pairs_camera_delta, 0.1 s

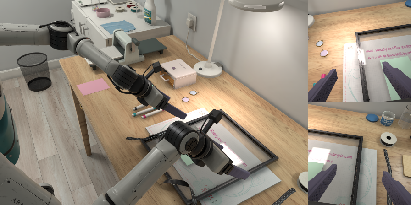R 224 171 814, 63 35 69, 47 53 -70, 103. L 73 16 1019, 62 36 69, 47 53 -70, 103. Camera 756, 0 -80 -61

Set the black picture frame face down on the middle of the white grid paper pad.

R: position x=-11 y=-13 z=-16 rotation rx=-0.4 ry=-0.1 rz=+0.1 grip=+7 | L: position x=-10 y=-12 z=-17 rotation rx=+0.1 ry=-0.4 rz=-0.3 grip=+7
